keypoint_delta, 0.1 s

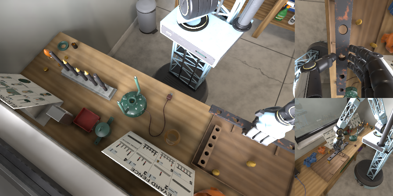R 429 740 126, -2 100 -5, -51 -5 -86, 32, tips 0 -34 175, 30 21 178, 0 21 178, -30 22 178. Base. Camera 974, -6 93 36, 100 6 0

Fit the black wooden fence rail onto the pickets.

R458479510490499489506501513t500523493i500489497m500488496r500489496
